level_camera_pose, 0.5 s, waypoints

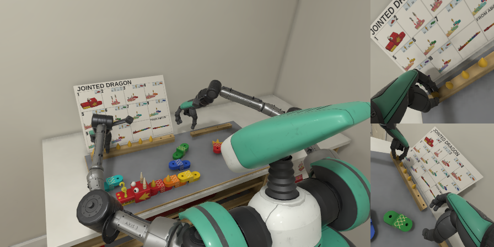R 38 591 947, -2 100 -1, -83 -1 56, 55, tips 15 12 124, 24 82 125, 6 82 126, -10 40 66, -22 39 59. L -298 668 845, 0 100 0, 46 0 -89, 12, tips 15 -31 125, 24 -58 126, 6 -58 126, -10 -40 66, -21 -39 60. Base. Camera 726, 3 53 85, 100 -6 0
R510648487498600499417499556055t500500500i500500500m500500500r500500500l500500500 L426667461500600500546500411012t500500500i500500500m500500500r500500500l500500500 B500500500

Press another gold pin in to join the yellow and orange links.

R510648487498600499417499556054t500499500l500501500 L428656460500600499546499411000t502481494i498507497m500508495r500500495l501500497
